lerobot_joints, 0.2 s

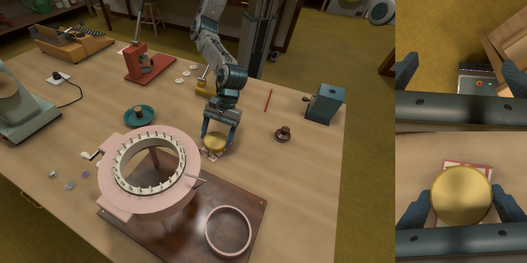R joints 10 26 84 7 -75 44, 588 -510 44, 33 -31 -89, -70 -71 -1, 78. L joints 44 0 63 0 -107 0, 724 239 173, 0 0 -100, 0 -100 0, 110. Torso joints 837. Camera 961 -674 551, -63 17 -76, 28 96 -1
{"right_j1.pos": 10.5, "right_j2.pos": 25.9, "right_j3.pos": 84.0, "right_j4.pos": 7.5, "right_j5.pos": -74.6, "right_j6.pos": 43.8, "right_grip.pos": 71, "left_j1.pos": 44.3, "left_j2.pos": 0.0, "left_j3.pos": 62.6, "left_j4.pos": -0.1, "left_j5.pos": -106.9, "left_j6.pos": 0.0, "left_grip.pos": 100, "t1.pos": 837.1}

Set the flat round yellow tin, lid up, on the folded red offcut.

{"right_j1.pos": 10.4, "right_j2.pos": 24.8, "right_j3.pos": 81.5, "right_j4.pos": 5.9, "right_j5.pos": -72.3, "right_j6.pos": 43.8, "right_grip.pos": 62, "left_j1.pos": 44.3, "left_j2.pos": -0.1, "left_j3.pos": 62.8, "left_j4.pos": -0.1, "left_j5.pos": -107.0, "left_j6.pos": 0.0, "left_grip.pos": 100, "t1.pos": 837.1}
